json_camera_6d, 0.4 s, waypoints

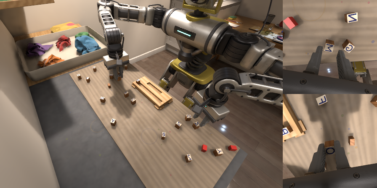R -119 -94 671, -2 68 73, -85 37 -37, 19. L 235 104 517, -2 68 73, -37 -69 63, 30. Base. Camera 513, 2 -68 -73
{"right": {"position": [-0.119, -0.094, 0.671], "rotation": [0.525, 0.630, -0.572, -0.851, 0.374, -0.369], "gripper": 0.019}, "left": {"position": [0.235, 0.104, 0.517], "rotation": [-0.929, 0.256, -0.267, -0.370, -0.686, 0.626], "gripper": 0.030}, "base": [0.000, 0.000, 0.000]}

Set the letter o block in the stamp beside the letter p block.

{"right": {"position": [-0.040, -0.096, 0.660], "rotation": [0.598, 0.595, -0.538, -0.801, 0.426, -0.420], "gripper": 0.000}, "left": {"position": [0.236, 0.104, 0.518], "rotation": [-0.929, 0.257, -0.267, -0.370, -0.686, 0.626], "gripper": 0.030}, "base": [0.000, 0.000, 0.000]}
